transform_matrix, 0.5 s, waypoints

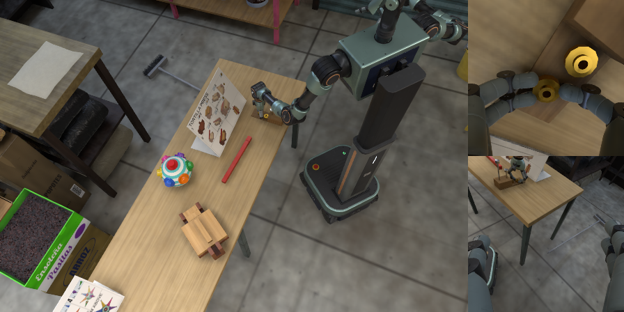R 453 -273 350, 21 86 -47, 96 -9 27, 126, tips 0 -75 146, 12 74 147, -12 74 147. L 410 402 8, 0 1 -100, -94 34 1, 21, tips 0 22 130, 12 -16 131, -12 -17 131. Base. Camera -723 888 1845, 46 -11 -88, -42 -90 -11
right matrix: -0.193 0.958 0.211 0.453 0.504 -0.087 0.859 -0.273 0.842 0.272 -0.466 0.350; gripper: 0.126; thumb: 0.000 -0.075 0.146; index: 0.012 0.074 0.147; middle: -0.012 0.074 0.147
left matrix: -0.344 -0.939 -0.005 0.410 -0.939 0.344 0.006 0.402 -0.004 0.006 -1.000 0.008; gripper: 0.021; thumb: 0.000 0.022 0.130; index: 0.012 -0.016 0.131; middle: -0.012 -0.017 0.131
base: 0.000 0.000 0.000

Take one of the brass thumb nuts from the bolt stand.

right matrix: -0.508 0.839 0.192 0.489 0.350 -0.003 0.937 -0.187 0.787 0.544 -0.292 0.325; gripper: 0.110; thumb: 0.000 -0.061 0.145; index: 0.012 0.059 0.146; middle: -0.012 0.059 0.146
left matrix: -0.345 -0.939 -0.005 0.410 -0.939 0.344 0.005 0.402 -0.003 0.007 -1.000 0.024; gripper: 0.006; thumb: 0.000 0.018 0.128; index: 0.012 -0.012 0.130; middle: -0.012 -0.014 0.130
